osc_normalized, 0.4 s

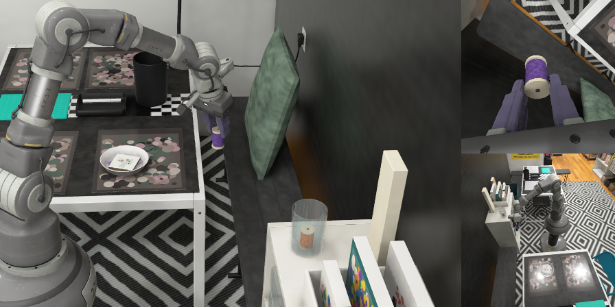R 482 249 321, 19 22 -96, -75 66 0, 31. Camera 347 -1318 1257, 9 84 -54, 100 -9 3

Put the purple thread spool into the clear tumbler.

[0.218, -0.537, 0.114, -0.004, 0.001, -0.115, 0.44]
